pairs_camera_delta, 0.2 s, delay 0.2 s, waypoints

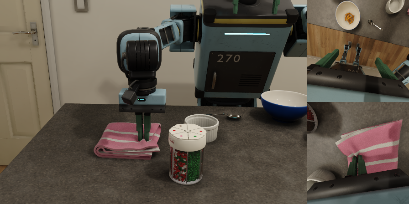R -25 87 790, 1 94 34, -100 -2 9, 5. L 318 -288 969, 0 94 35, -100 -2 5, 110. Camera 1291, 0 -94 -35

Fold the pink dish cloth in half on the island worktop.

R: position x=-1 y=+3 z=+1 rotation rx=+0.0 ry=-0.1 rz=+0.5 grip=-5 | L: position x=+0 y=+0 z=-1
